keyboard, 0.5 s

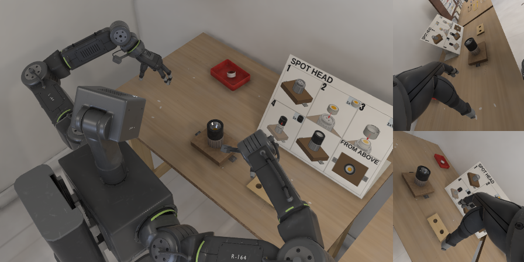R 129 934 685, -1 100 0, 39 0 92, 81, tips 13 -11 103, 20 90 104, 6 89 106, -9 34 55, -18 32 50. L -190 973 1072, 0 100 -1, -98 1 21, 81, tips 12 10 103, 20 -89 104, 5 -90 105, -8 -34 55, -18 -33 50. Base. Camera 1156, -3 76 65, 100 5 0

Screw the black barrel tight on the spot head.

esc
